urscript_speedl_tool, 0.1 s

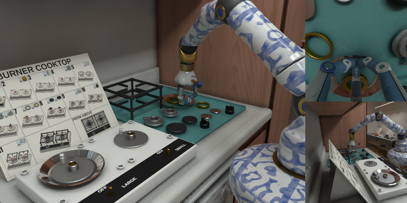R 128 443 1126, -3 100 7, -100 -4 1, 3, tips 0 -9 146, 8 5 146, -8 5 146. Base. Camera 472, -1 36 93, 100 2 0

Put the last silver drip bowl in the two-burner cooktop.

speedl(in_tool([-0.022, 0.010, -0.061, 0.00, 0.00, 0.00]), a=5)
rq_move(229)
set_thumb([0.000, -0.080, -0.007])
set_index([0.058, 0.031, -0.005])
set_middle([-0.060, 0.032, -0.001])
set_base([0.000, 0.000, 0.00])
